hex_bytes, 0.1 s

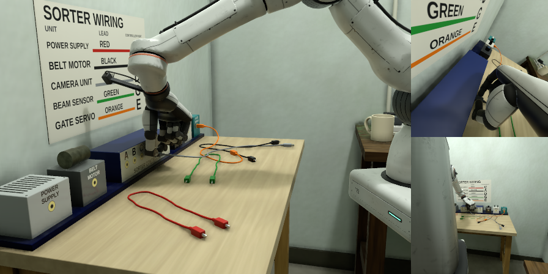R -138 265 1026, -13 99 -1, 32 5 94, 2, tips 24 49 154, 26 82 157, 9 64 89, -15 61 79, -31 59 72. Base. Camera 303, -1 20 98, 100 3 0

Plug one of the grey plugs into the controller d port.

800800800800800800FFF800800800800800800800800800800800800800800800800800800
